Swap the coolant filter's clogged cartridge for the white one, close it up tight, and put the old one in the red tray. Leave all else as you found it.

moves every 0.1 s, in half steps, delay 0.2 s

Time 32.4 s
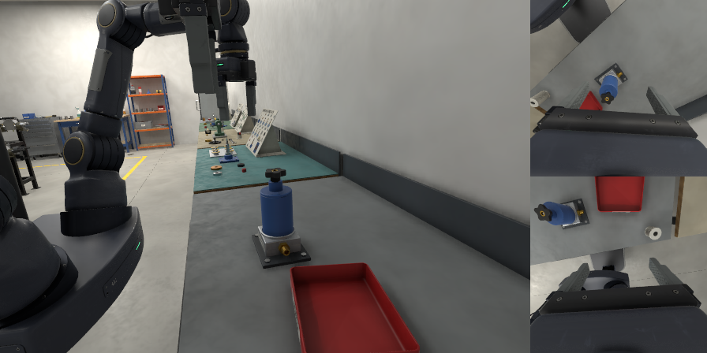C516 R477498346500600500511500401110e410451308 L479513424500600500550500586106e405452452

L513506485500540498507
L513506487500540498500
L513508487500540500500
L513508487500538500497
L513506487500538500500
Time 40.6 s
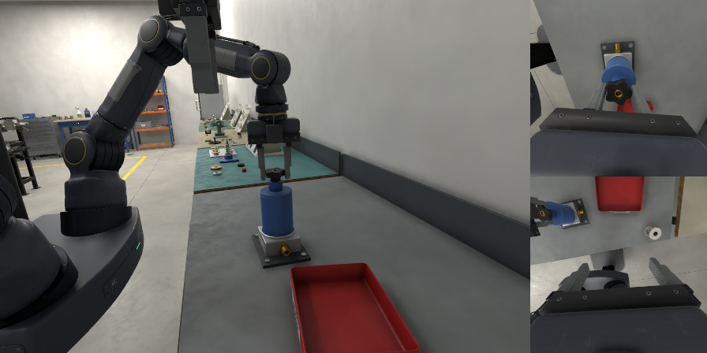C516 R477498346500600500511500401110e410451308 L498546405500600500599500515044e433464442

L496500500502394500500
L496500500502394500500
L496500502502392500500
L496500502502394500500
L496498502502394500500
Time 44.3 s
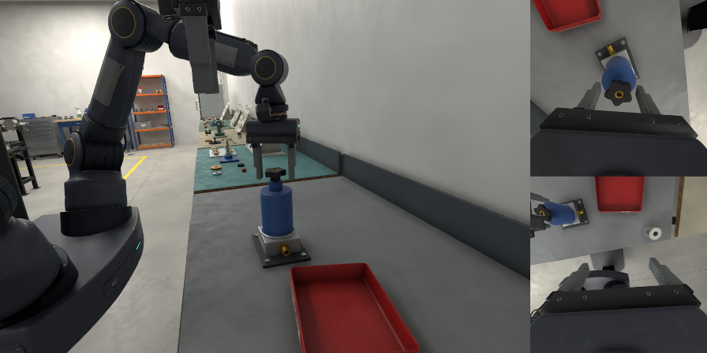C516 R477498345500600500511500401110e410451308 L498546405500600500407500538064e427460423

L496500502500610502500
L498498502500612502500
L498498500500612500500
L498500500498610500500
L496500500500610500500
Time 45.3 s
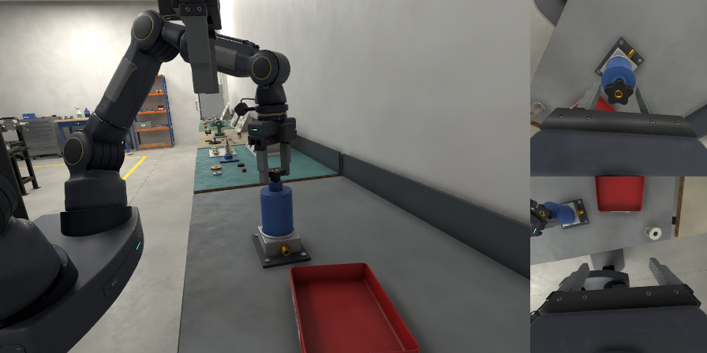C516 R477498345500600500511500401110e410451308 L498546405500600500574500568064e431463438

L498498500498612500500
L498500500500612500500
L498498500500612500500
L498498498500612500500
L498498500500612500500
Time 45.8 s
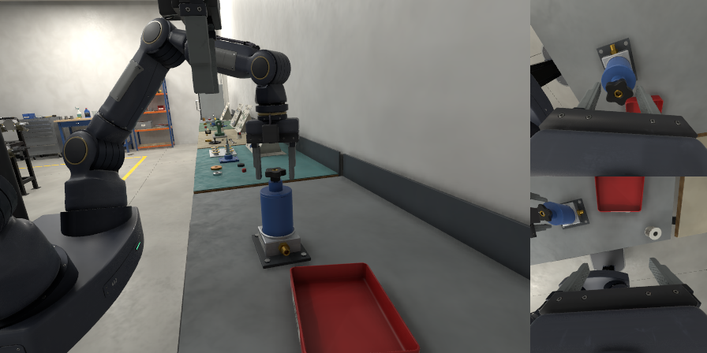C516 R477498346500600500511500401110e410451308 L498546405500600500597500475064e434466445

L496498500500612500500
L498500500500610500500
L498500500498610500500
L498500502498600500500
L498500502500582500500
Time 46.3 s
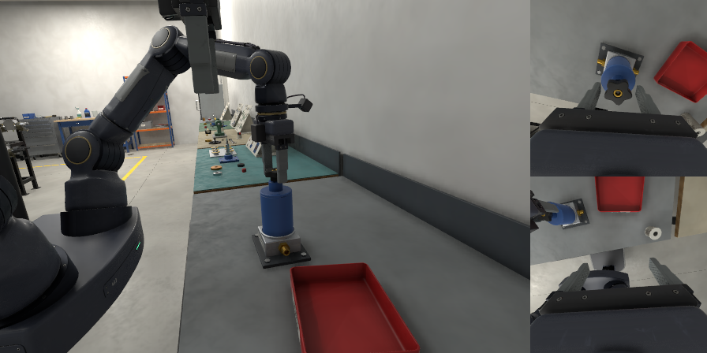C516 R477498346500600500511500401110e410451308 L498546405500600500531500405064e437469450

L498500500500562500500
L498500500500544500500
L498498500500524500500
hold
hold
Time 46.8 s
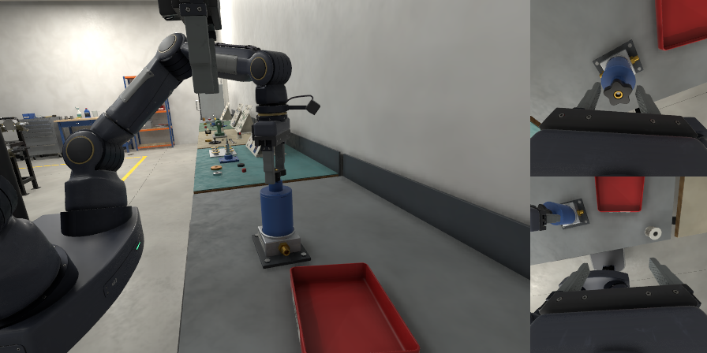C516 R477498346500600500511500401110e410451308 L498546405499600500464500407064e439472454

L498500500500500498460
L498500500500500498460
L498498502500500500460
L498498502500500500460
L498498500500500500460
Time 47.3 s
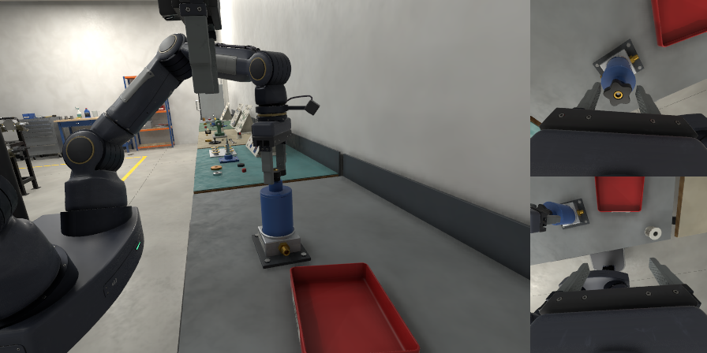C516 R477498346500600500511500401110e410451308 L498546405500600500460500408051e439472454

L498498500500500500490
L498498500500500500490
L498498500500500500490
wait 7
L498498500500484500500
L498498500500466500500
L498498500500446500500
L498496500500430500500
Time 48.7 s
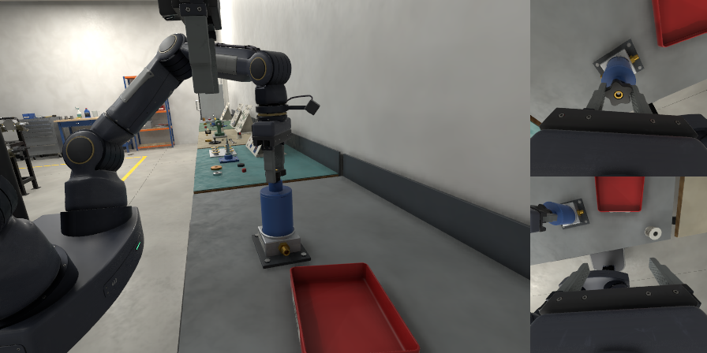C516 R477498346500600500511500401110e410451308 L498546405500600500467500406044e438472453

L498496500500412500500
L498496500500402500500
L498496500500394500500
L498496500500392500500
L498496498500392500500
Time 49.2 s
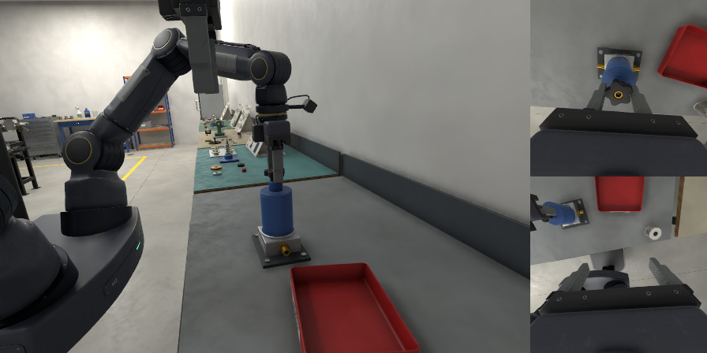C516 R477498346500600500511500401110e410451308 L498546405500600500530500405044e437469450

L498498498500390500500
L498498498500392500500
L498496498500392500500
L498498500500392500500
L498498500500392500500
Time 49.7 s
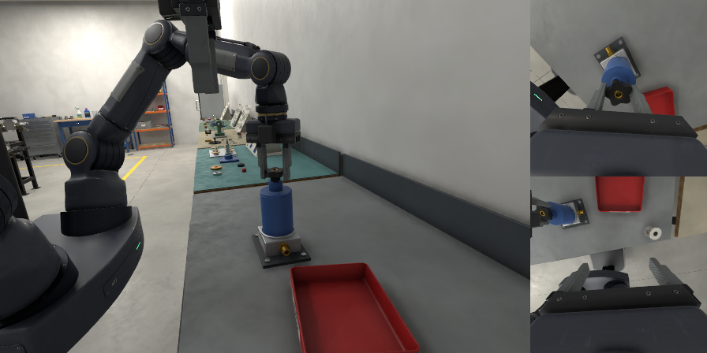C516 R477498346500600500511500401110e410451308 L498546405500600500596500471044e434466445

L498498500500390500500
L498498500500392500500
L498498498500392500500
L498496498500392500500
L498496498500394500500
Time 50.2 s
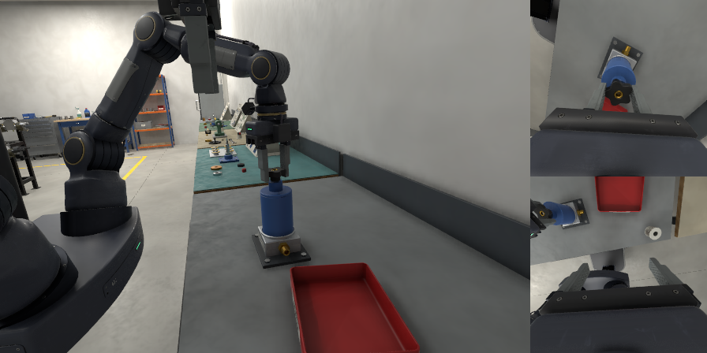C516 R477498346500600500511500401110e410451308 L498546405500600500578500563044e431463439

L498496498500392500500
L498496500500390500500
L498496500500390500500
L498496500500390500500
L498496500500394500500
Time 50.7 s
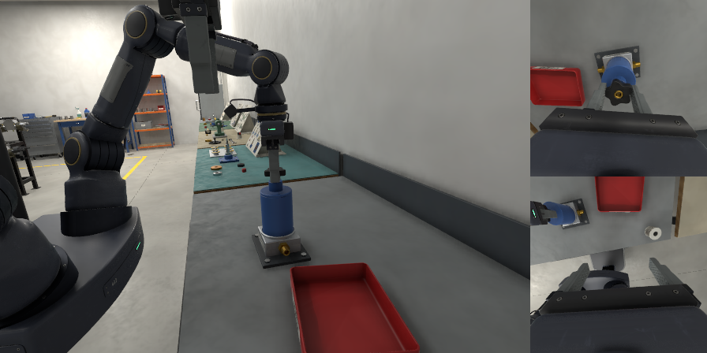C516 R477498346500600500511500401110e410451308 L498546405500600500482500598044e428461431

L498496500500392500500
L498496500500392500500
L498494500500390500500
L498494500500392500500e493502462
L498494502500392500500
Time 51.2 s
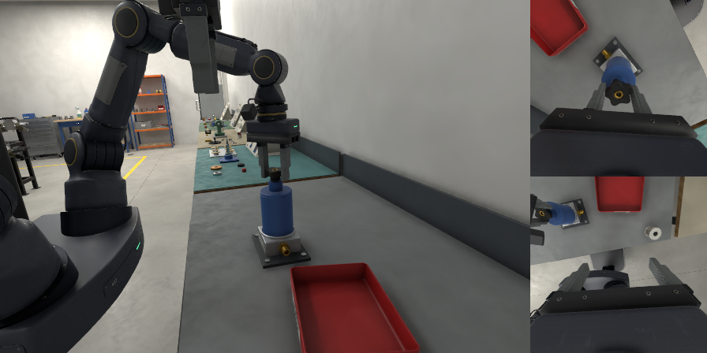C516 R477498345500600500511500401110e410451308 L498546405500600500413500549044e427460425

L498494502500392500500
L498492502500392500500
L498492500500392500500
L496492500500404500500
L496492500500420500500
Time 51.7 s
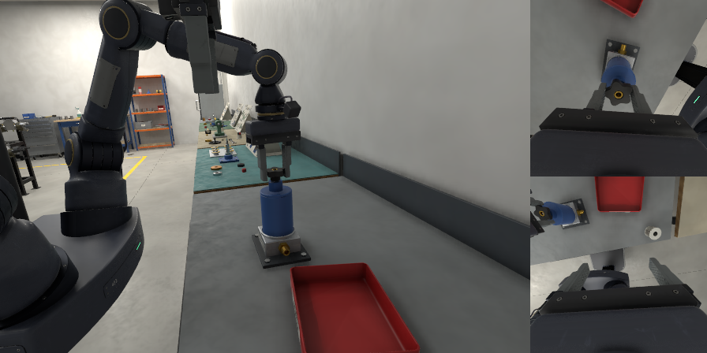C516 R477498345500600500511500401110e410452308 L498546405500600500410500456044e425460416

L496492500500438500500
L496492500500456500500
L496492500500476500500
hold
L496492500500498500500
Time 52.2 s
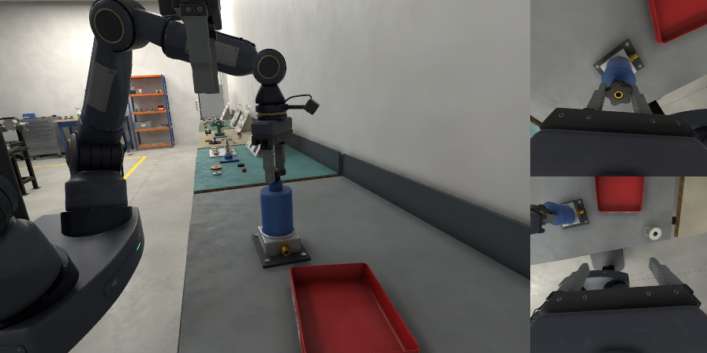C516 R477498346500600500511500401110e410452308 L498546405500600500457500410044e424461410

hold
hold
L496494500
L496496500500502500520
L496498500
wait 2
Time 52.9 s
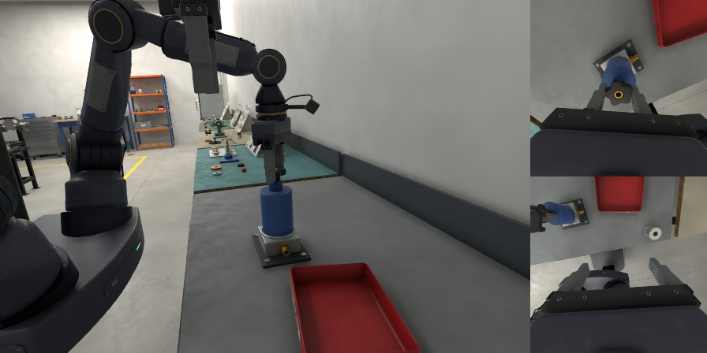C516 R477498345500600500511500401110e410452308 L498546405500600500461500408044e424461409

hold
hold
L498500500500502500500
L498498500500516500500
L498498502500532500500
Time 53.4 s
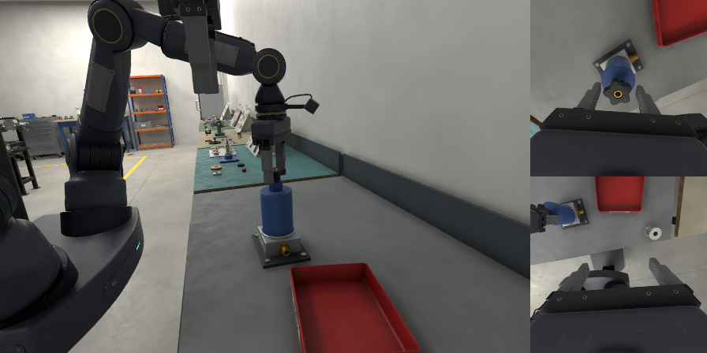C516 R477498345500600500511500401110e410452308 L498546405500600500460500408064e424461409

L498500504500552500500
L498500504500570500500
L496498500500590500500
L496498500500602500500
L496498500498606500500
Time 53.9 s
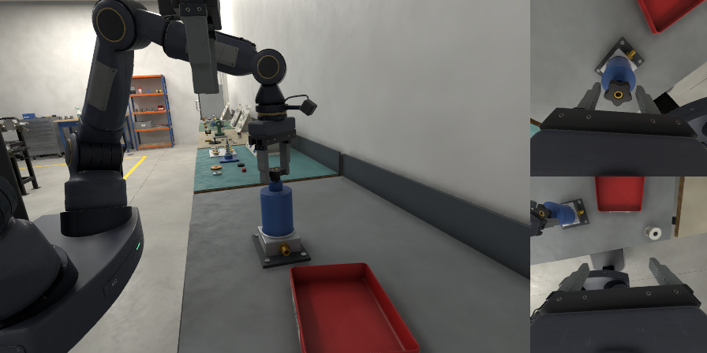C516 R477498345500600500511500401110e410452308 L498546405500600500431500427064e424461413

L498498502500608500500
L498498502500610500500
L498498500500606500500
L498498500500606500500
L498498500500608500500
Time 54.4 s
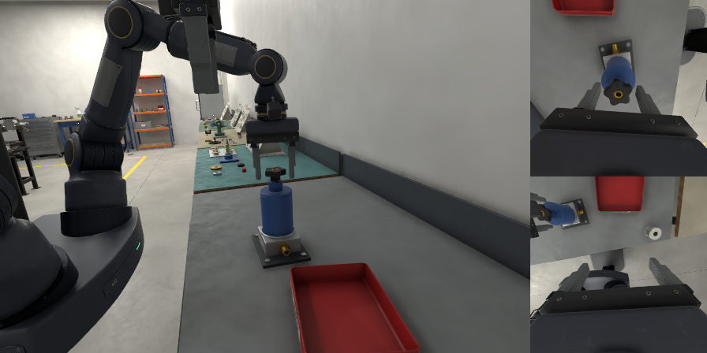C516 R477498345500600500511500401110e410452308 L498546405500600500401500514064e426460421

L498498500500608500500
L498500500500610500500
L498498502500606500500
L498498502500608502500
L498498500500608500500
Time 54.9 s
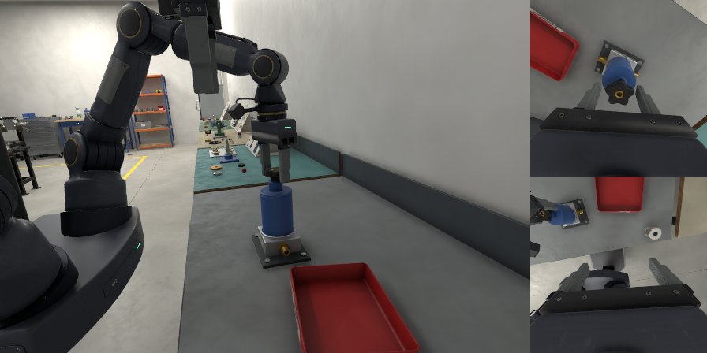C516 R477498345500600500511500401110e410452308 L498546405500600500455500589064e428460429

L498500500500610500500
L496500502500608500500
L498500502500608500500
L498498500500606500500
L498498498500606500500
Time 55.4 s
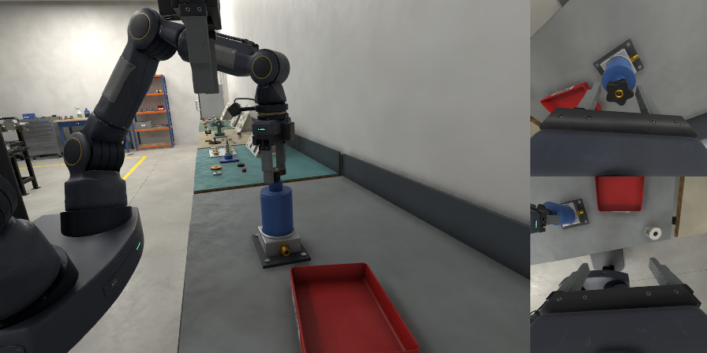C516 R477498345500600500511500401110e410452308 L498546405500600500549500587064e430462436

L498498500500606500500
L498500500500608500500
L498500500500608500500
L498498502500606500500
L498498502500606500500
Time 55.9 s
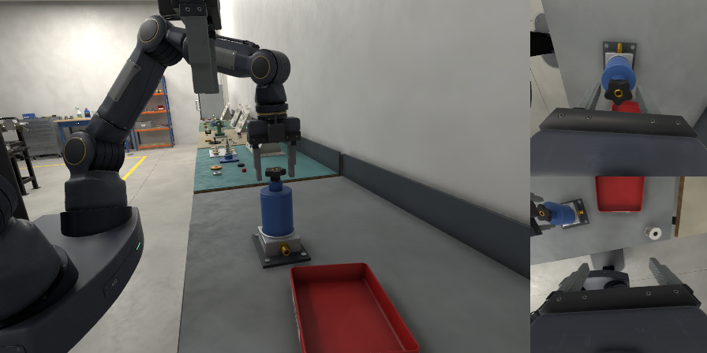C516 R477498346500600500511500401110e410452308 L498546405500600500600500508064e433465443

L498498500500608500500
L498500500500606500500
L498500500500608500500
L496498500500608500500
L496498500498606500500
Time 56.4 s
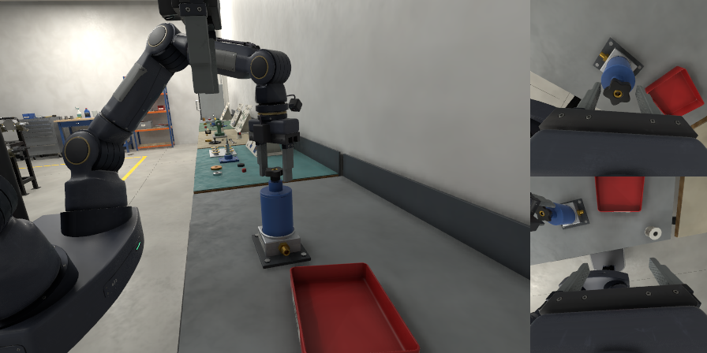C516 R477498346500600500511500401110e410452308 L498546405500600500563500423064e436468448

L498498502500594500500
L500500502500582500500
L498500498500562500500
L498500500500544500500
L496498500500524500500
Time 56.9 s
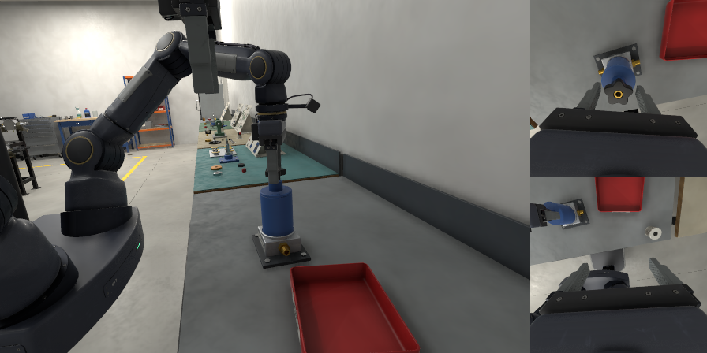C516 R477498346500600500511500401110e410452308 L498546405500600500480500402064e438472453

hold
hold
L498498500500500500460
L498498500500500500460
L498498500500500500460
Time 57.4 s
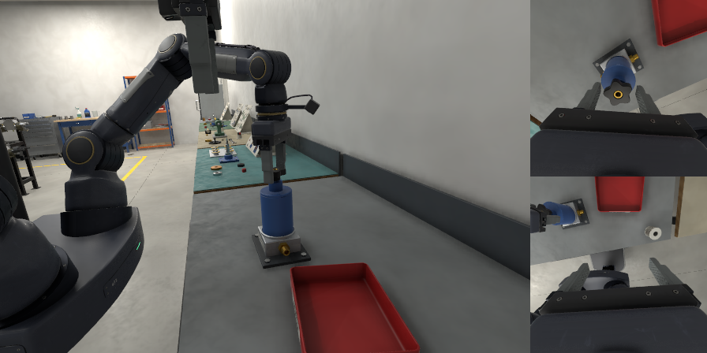C516 R477498346500600500511500401110e410452308 L498546405500600500460500408064e439472454

L498498500500500500460
L498500500500500500460
L498500500498500500490
L498500500498500500490
L498500500500500500490
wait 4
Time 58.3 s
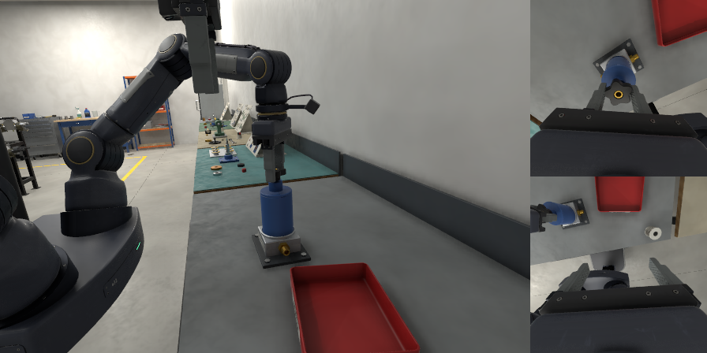C516 R477498346500600500511500401110e410452308 L498546405499600500460500408044e439473454

hold
L498498500500484500500
L498498500500466500500
L496498500500446498500
L496498500500430500500
L496498500500412500500
L498498500500400500500
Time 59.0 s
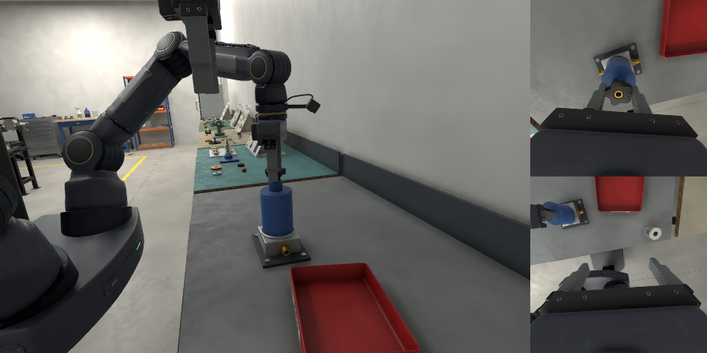C516 R477498346500600500511500401110e410452308 L498546405500600500488500401044e438471453

L498498500500392500500
L498498500500392500500
L496498500500392500500
L496498500500394500500
L496496500500392500500
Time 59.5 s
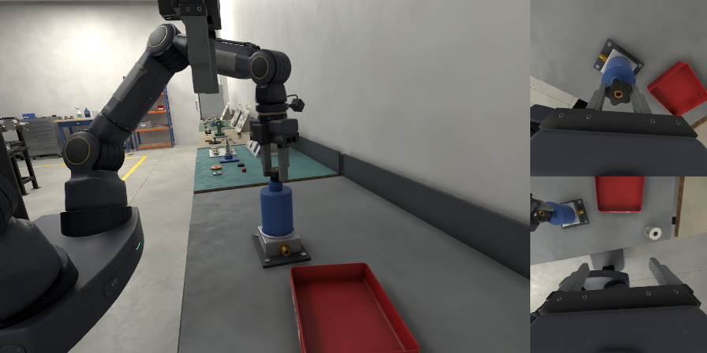C516 R477498346500600500511500401110e410452308 L498546405500600500571500430044e435468448

L498496500500392500500
L498498498500392500500
L498498498500392500500
L498498498500390500500
L498498498500394500500
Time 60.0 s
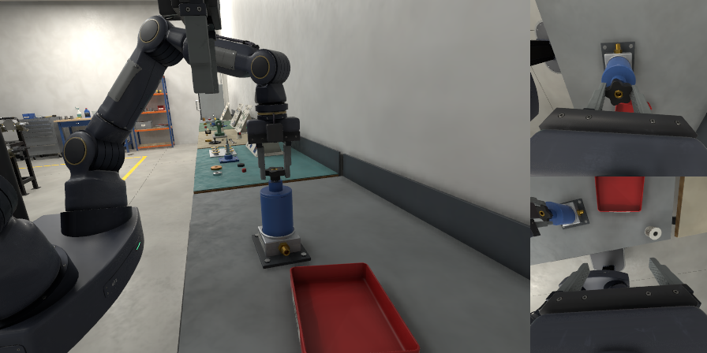C516 R477498346500600500511500401110e410452308 L498546405500600500598500520044e433464443

L498498498500394500500
L498498498500392500500
L498496500500390500500
L498496500500392500500
L498496500500394500500
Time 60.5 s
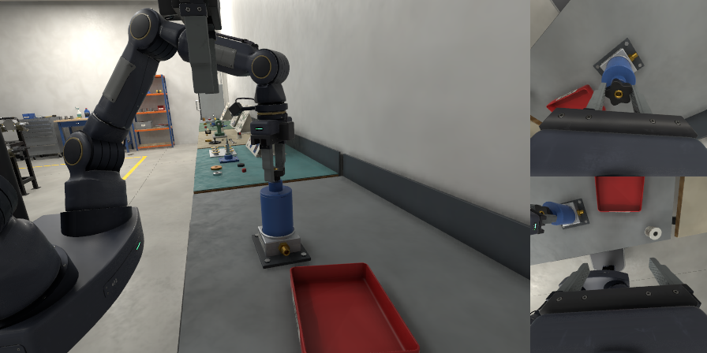C516 R477498346500600500511500401110e410452308 L498546405500600500530500595044e430462435

L498496500500392500500
L498496500500392500500
L498494500500392500500
L498494500500392500500
L498494500500392500500
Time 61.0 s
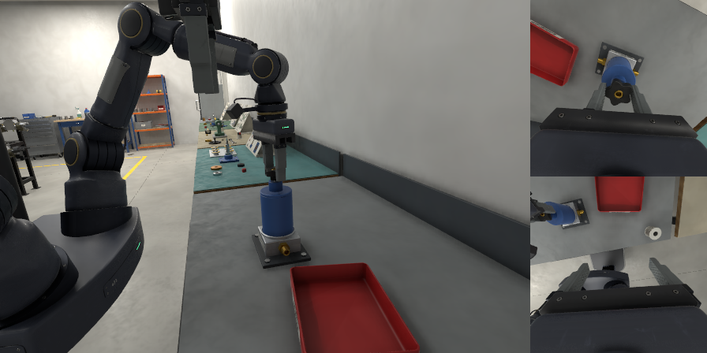C516 R477498346500600500511500401110e410452308 L498546405500600500446500584044e428460430

L498494500500392500500
L498494498500390500500
L498494500500390500500
L498492500500394500500
L496492500500394500500
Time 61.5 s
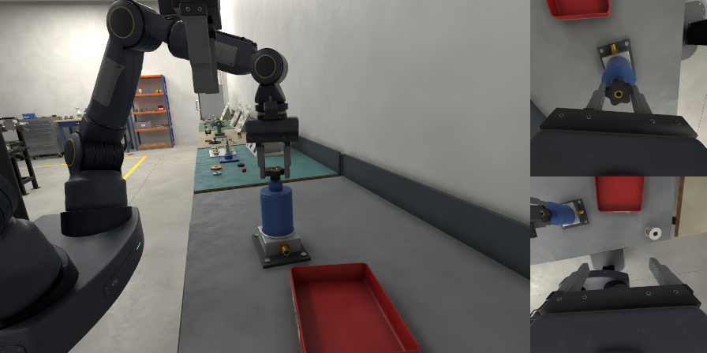C516 R477498346500600500511500401110e410452308 L498545405500600500400500502044e426460422

L496494500500392500500
L496494500500406500500
L498494500500418500500e497506466
L498494500500438500500
L498494500500454500500
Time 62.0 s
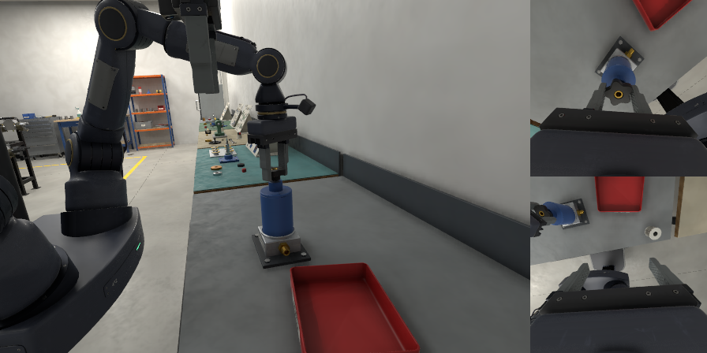C516 R477498345500600500511500401110e410452308 L498545405500600500436500423044e424461414

L498494500500476500500
hold
hold
L496496500
L496498500500500500520
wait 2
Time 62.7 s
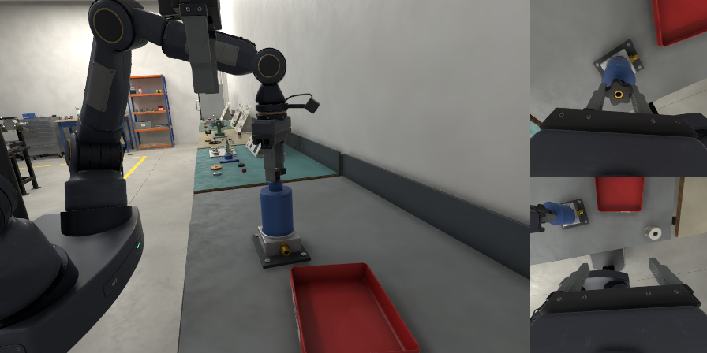C516 R477498345500600500511500401110e410451308 L498545405500600500460500408044e424461409

hold
hold
hold
L498500502500502500500
L498500502500516500500
L498500500500532500500
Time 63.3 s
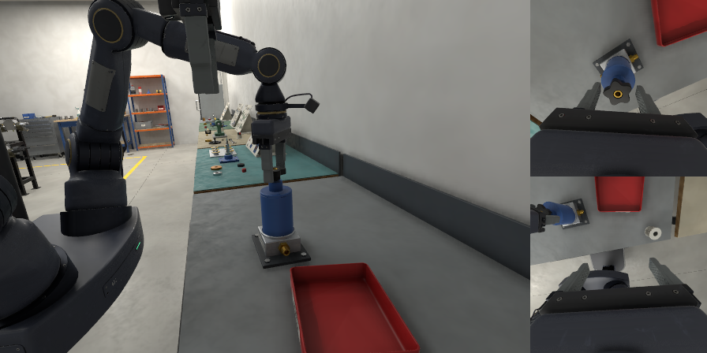C516 R477498345500600500511500401110e410451308 L498545405500600500460500408064e424461409

L498498500500552500500
L498498502500570500500
L498498502498590500500
L498500502498602500500
L498498502500606498500
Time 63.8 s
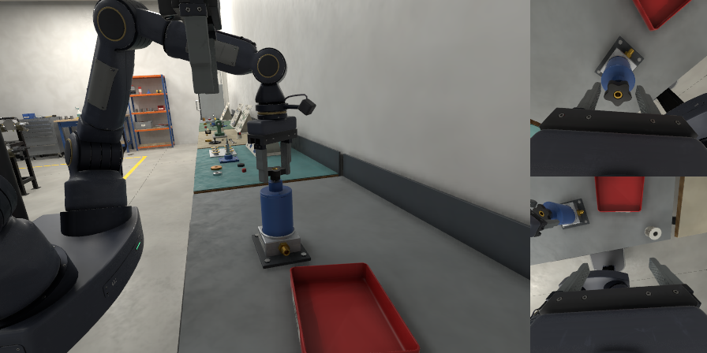C516 R477498345500600500511500401110e410451308 L498545405499600500425500434064e424461412

L498498502500606500500
L496498500500606500500
L498498500500606500500
L498500500500606500500
L498498502500608500500
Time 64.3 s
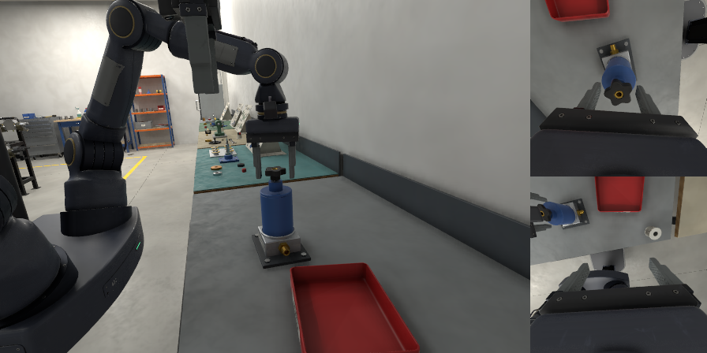C516 R477498345500600500511500401110e410451308 L498545405500600500403500523064e426460421

L498498502500610500500
L498498500500608500500
L498500500500608500500
L498500502500608500500
L498500502500606502500
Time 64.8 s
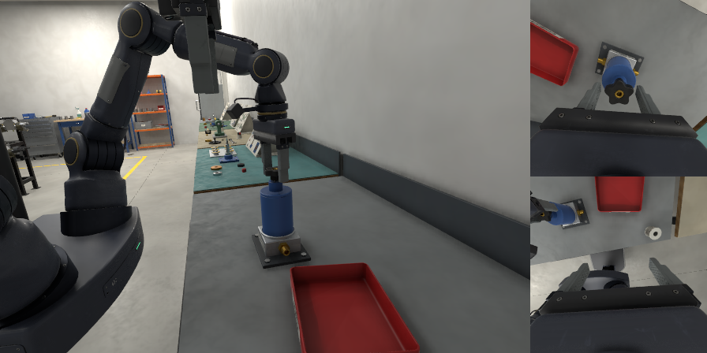C516 R477498345500600500511500401110e410451308 L498545405500600500464500593064e428460429

L498498500500608502500
L498498500498608500500
L496498500498606500500
L496498502500608500500
L498498500500608500500
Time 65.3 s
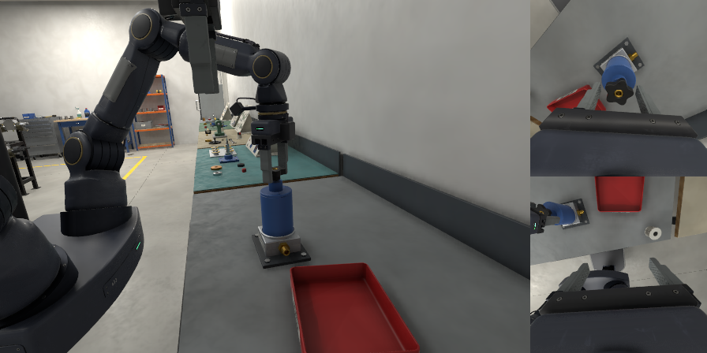C516 R477498346500600500511500401110e410451308 L498546405500600500564500577064e431463438

L498498500500606498500
L498498498500608498500
L496498500500608500500
L496498502500606500500
L498498502500608500500
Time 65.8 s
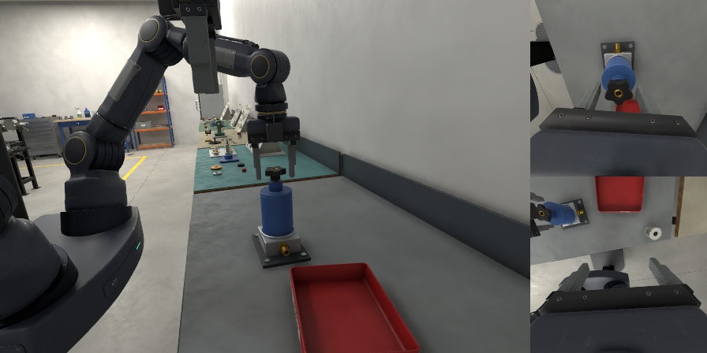C516 R477498346500600500511500401110e410451308 L498545405500600500600500499064e433464443

L498498500500608500500
L498500500500606500500
L498500500500606500500
L498500500500608500500
L498498500500604500500
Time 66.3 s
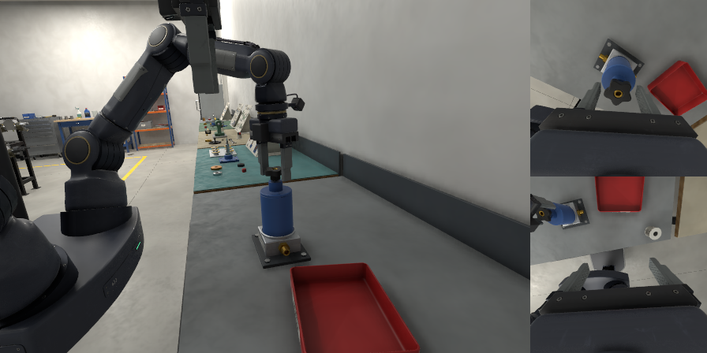C516 R477498346500600500511500401110e410451308 L498545405500600500556500417064e435468448

L498498500500594500500
L498498500500584500500
L498498500498562500500
L498500502500544500500
L498500500500524500500
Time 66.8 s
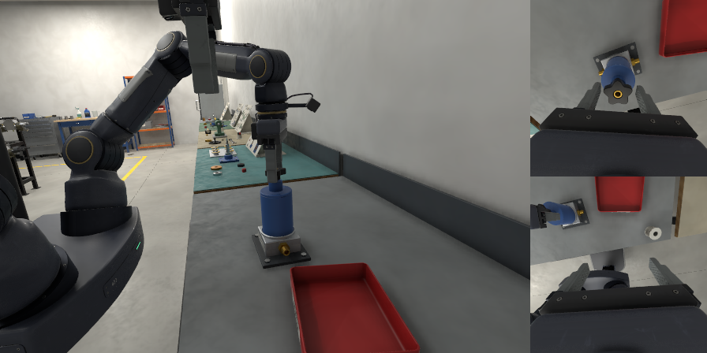C516 R477498346500600500511500401110e410451308 L498545405500600500474500403064e438471453

hold
L498498500
L498498500500498500460
L498498500500500500460
L498498500500500500460
hold
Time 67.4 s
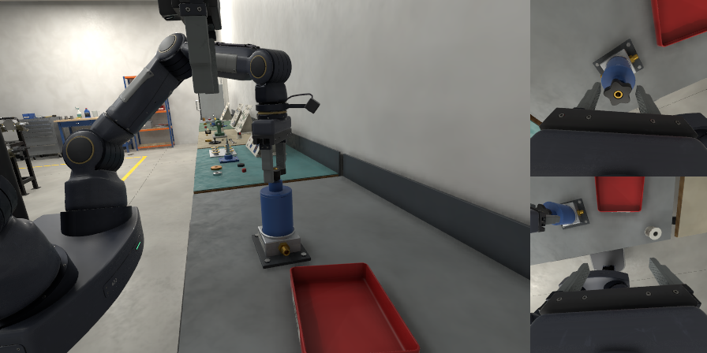C516 R477498346500600500511500401110e410451308 L498545405499600500460500408064e439472454

L498498500500500500460
L496498500500500500460
L496498500500500498490
L496498500500500500490
L496498500500500500490
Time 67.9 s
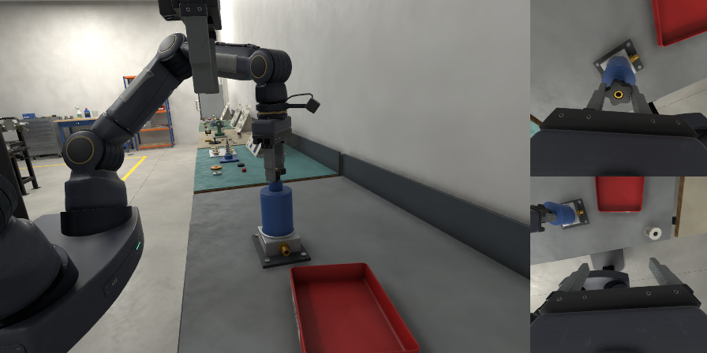C516 R477498346500600500511500401110e410451308 L498545405500600500460500408044e439472454

hold
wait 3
L496500500500484500500
L496500500500466500500
L496500500500446500500
L496500500500428500500
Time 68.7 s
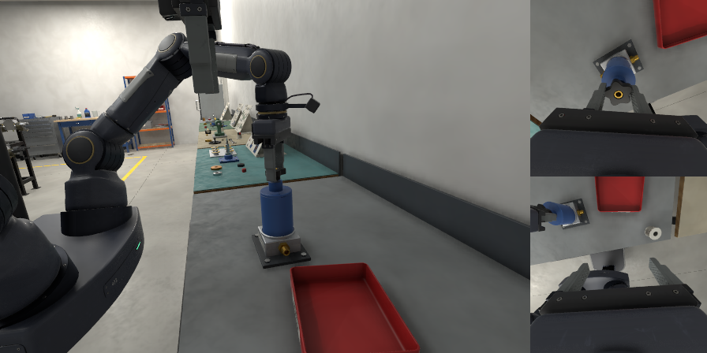C516 R477498346500600500511500401110e410451308 L498545405500600500467500406044e438472454

L496500500500412500500
L496498500500398500500
L496498500500392500500
L496498500500390500500
L496498498500392500500
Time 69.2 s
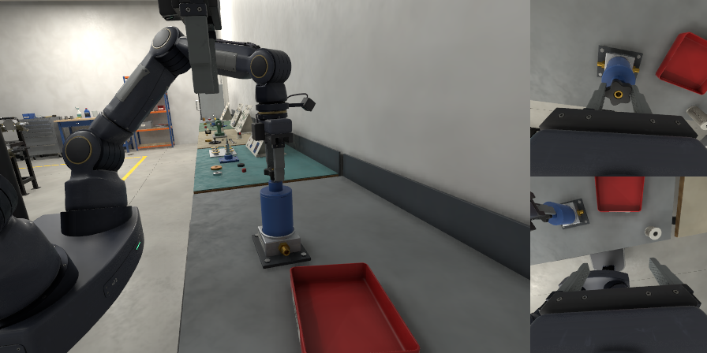C516 R477498346500600500511500401110e410451308 L498545405500600500539500408044e436469450

L496500498500390500500
L496498498500392500500
L496498498500392500500
L496498498500394500500
L498498500500390500500
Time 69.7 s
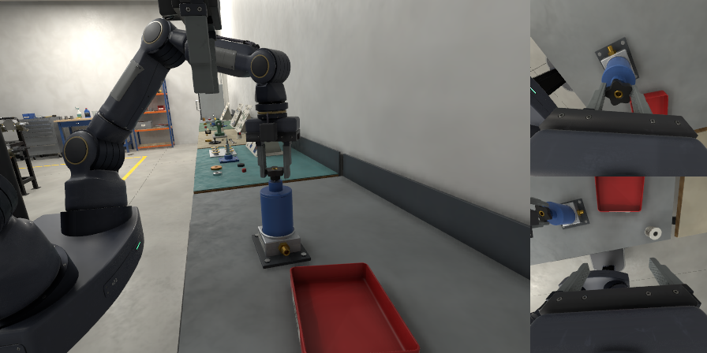C516 R477498346500600500511500401110e410451308 L498545405500600500599500490044e433465444

L498498500500392500500
L498498500500394500500
L498498498500394500500
L498498498500394500500
L498498498500392500500
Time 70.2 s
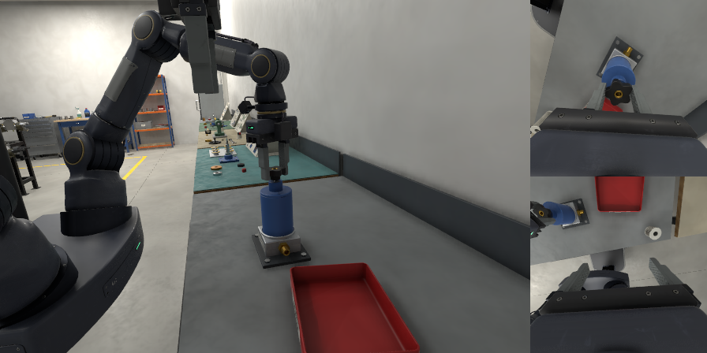C516 R477498346500600500511500401110e410451308 L498545405500600500571500570044e431463439

L498498498500392500500
L498498498500392500500
L498498498500394500500
L498498498500392500500
L498496498500392500500
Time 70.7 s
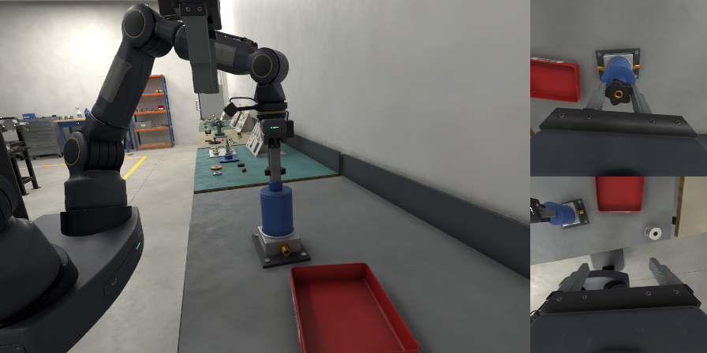C516 R477498346500600500511500401110e410451308 L498545405500600500473500596044e428460431

L498496500500392500500
L498496500500392500500
L498496500500392500500
L498496498500392500500
L498496498500392500500
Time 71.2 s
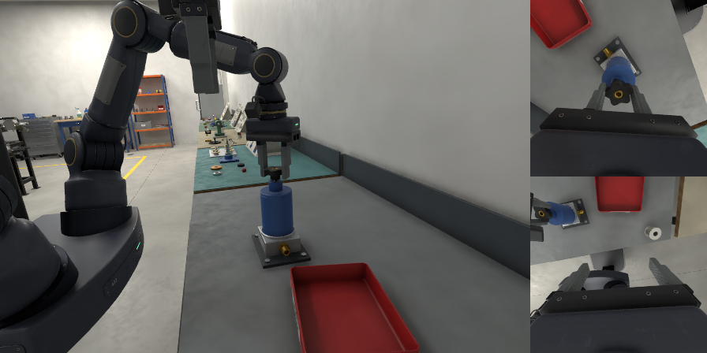C516 R477498345500600500511500401110e410451308 L498545405500600500409500541044e427460425

L498496500500394500500
L498494500500394500500
L496494500500396500500
L496494500500404500500
L496494498500418500500
